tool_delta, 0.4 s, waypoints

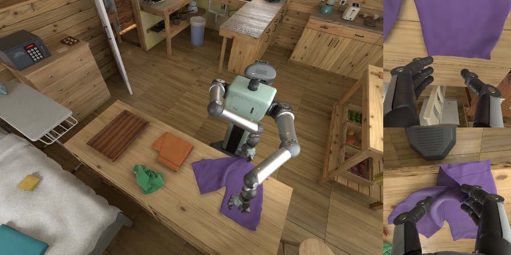R 413 1169 623, 0 100 0, 86 0 -51, 55, tips 0 -37 145, 23 35 146, 0 36 147, -23 36 146. L 300 1158 262, -7 99 -12, 86 0 -51, 55, tips 0 37 145, 23 -36 147, 0 -35 146, -23 -36 147. Base. Camera 1312, 2 80 60, 100 -2 0

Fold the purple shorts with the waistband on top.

R500503500500500500499t500500500i500501500m500500500r500500500 L500503501500500500501t500500500i500500500m500500501r500499500 B502575500
